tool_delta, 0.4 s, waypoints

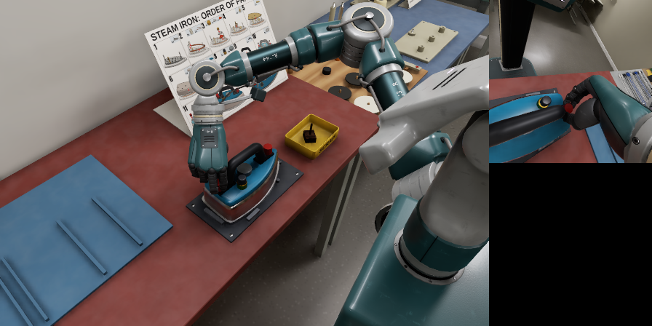R -54 603 512, 0 100 0, 4 0 -100, 11, tips 15 30 124, 23 55 125, 6 56 126, -10 42 56, -22 42 51. Base. Camera 707, 0 72 69, 100 0 0

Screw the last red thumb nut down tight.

R502499500500500506489t502510497i499496499m500493497r500500500l501499500 B500500500
